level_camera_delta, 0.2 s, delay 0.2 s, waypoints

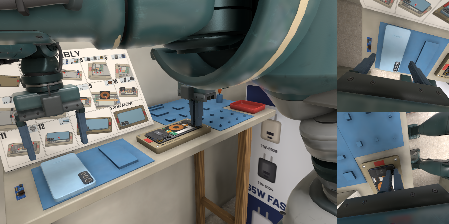R 71 234 608, 0 100 0, 61 0 -79, 8. L -244 197 414, 0 100 0, 80 0 61, 92. Base. Camera 271, -2 31 95, 100 6 0

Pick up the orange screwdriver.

R509472520499500500519 B499500500
